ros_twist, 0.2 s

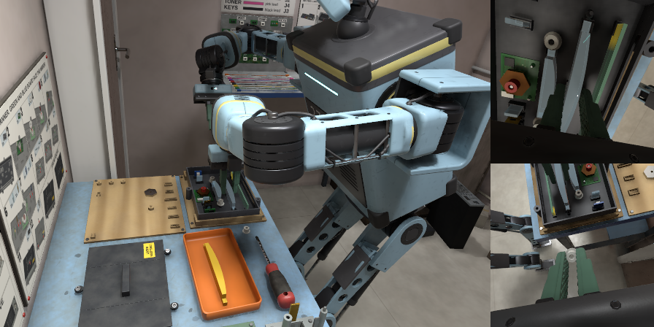R 360 -211 970, 2 58 -82, 100 -3 1, 12. L 363 -9 879, 0 0 -100, -100 3 0, 20. Base. Camera 599 758 1399, -30 -82 -48, -95 29 9

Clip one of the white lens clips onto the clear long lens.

right_twist: {linear: {x: 0.000, y: 0.000, z: 0.000}, angular: {x: 0.00, y: 0.00, z: 0.00}}
right_gripper: {position: 0.000}
left_twist: {linear: {x: 0.001, y: -0.001, z: 0.094}, angular: {x: 0.00, y: 0.00, z: 0.00}}
left_gripper: {position: 0.020}
cmd_vel: {linear: {x: 0.000, y: 0.000}, angular: {z: 0.00}}
